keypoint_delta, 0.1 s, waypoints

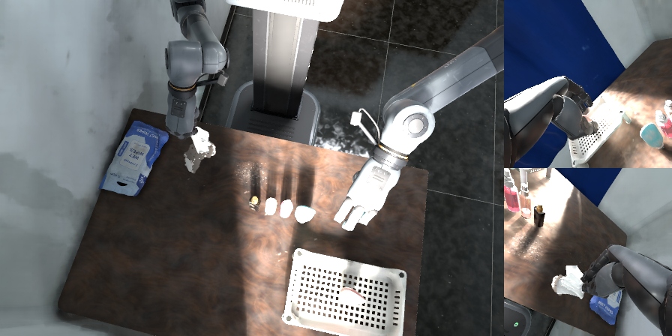R -160 882 425, 3 98 20, -30 20 -93, 0, tips 13 39 124, 24 50 125, 6 49 126, -13 48 121. L 198 768 180, -12 96 -24, 45 26 85, 30, tips 17 -23 123, 26 -70 124, 6 -70 125, -13 -40 66. Camera 1019, 0 94 34, 100 0 0

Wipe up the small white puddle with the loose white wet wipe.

R501493504501498505498500496t504508498i500495498m500496498r500500500 L500500500501501504497499497t500500500i500501500m500500500r500500500
